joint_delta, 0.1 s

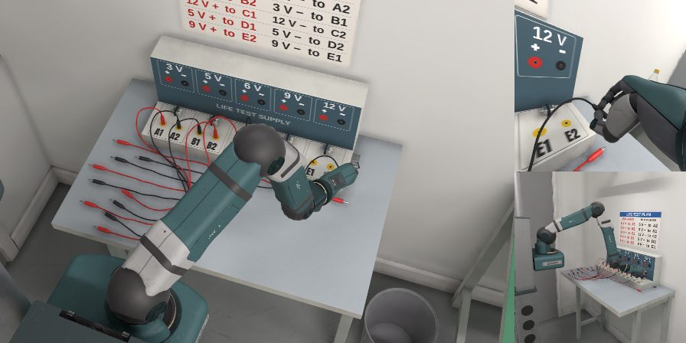R joints 26 56 109 -51 32, 642 -249 97, 61 6 -79, 56 -74 37, 0, tips 18 36 106, 19 56 107, 7 45 62. Torso joints 706. Base. Camera -316 -374 1517, 52 20 -83, 36 -93 0

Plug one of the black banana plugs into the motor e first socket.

R488520502439588501t500505498i501493496m500500500 B500500500
